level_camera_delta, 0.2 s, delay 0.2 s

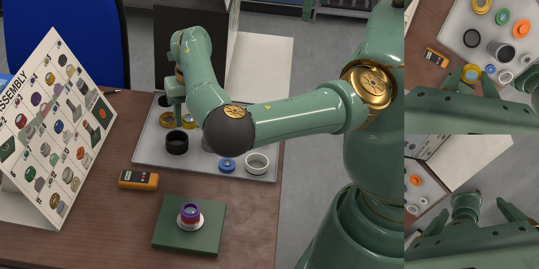R 333 770 1370, 0 100 0, 54 0 84, 110. L -4 878 1017, -1 100 1, 97 0 26, 43. Base. Camera 1032, 2 67 74, 100 -3 0

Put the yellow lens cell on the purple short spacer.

R500500500500500500500 L503501414499478500495 B500500500
